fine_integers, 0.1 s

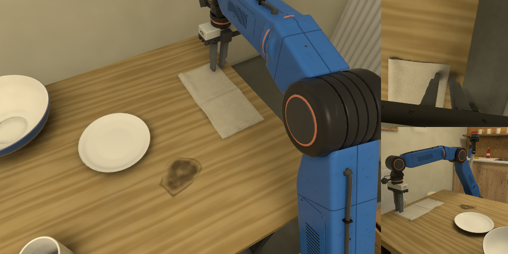R 101 -865 14, 0 -1 -100, -100 1 0, 23. Camera 520 -246 647, -27 -54 -80, -89 46 -2
10112,-86485,1396,22047,-22328,93,2348

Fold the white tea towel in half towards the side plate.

10256,-86512,1205,22048,-22329,68,2358
